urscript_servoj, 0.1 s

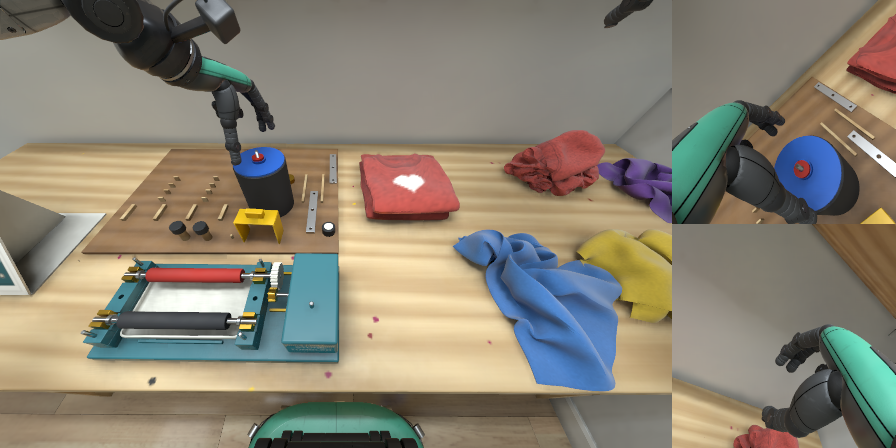R joints 95 67 -37 116 52 -87 43, 571 -322 353, 49 -9 -87, 85 -16 50, 48, tips 15 15 125, 24 78 126, 6 79 126, -10 40 66, -21 39 59. L joints 128 57 -98 110 84 -64 43, 573 150 169, 0 -8 -100, -97 26 -3, 96, tips 16 11 124, 23 -105 124, 6 -99 126, -10 -41 66, -22 -39 60. Torso joints 142. Base. Head 0 34. Camera 201 0 374, 65 0 -76, 0 -100 0
servoj([1.6660, 1.1669, -0.6469, 2.0196, 0.9131, -1.5212, 0.7565]) # right
rq_move(127) # right
set_thumb([0.015, 0.015, 0.125]) # right
set_index([0.024, 0.078, 0.126]) # right
set_middle([0.006, 0.079, 0.126]) # right
set_ring([-0.010, 0.040, 0.066]) # right
set_little([-0.021, 0.039, 0.059]) # right
servoj([2.2326, 0.9901, -1.7061, 1.9137, 1.4606, -1.1180, 0.7531]) # left
rq_move(0) # left
set_thumb([0.016, 0.011, 0.124]) # left
set_index([0.023, -0.105, 0.124]) # left
set_middle([0.006, -0.099, 0.126]) # left
set_ring([-0.010, -0.041, 0.066]) # left
set_little([-0.022, -0.039, 0.060]) # left
set_torso([0.142])
set_base([0.000, 0.000, 0.0000])
set_head([0.0015, 0.5997])

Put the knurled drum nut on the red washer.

set_thumb([0.016, 0.012, 0.123]) # left
set_middle([0.006, -0.106, 0.126]) # left
set_little([-0.021, -0.039, 0.060]) # left
set_base([0.000, 0.000, -0.0001])
